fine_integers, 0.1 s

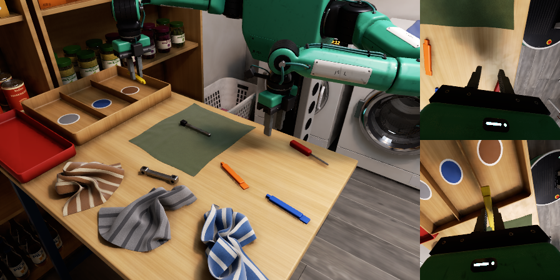R 619 -247 123, 0 -1 -100, -98 18 0, 15. L 519 235 63, 0 -1 -100, -99 13 0, 39. Base. Camera 1194 588 551, -61 -54 -58, -66 75 -1
61910,-24682,12341,20076,-24093,54,1527,51923,23456,6268,20737,-23583,109,3923,0,0,0

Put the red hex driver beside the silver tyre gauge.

61898,-24671,12339,20078,-24097,47,1260,50412,26989,6385,20316,-23935,-34,4223,0,2,0
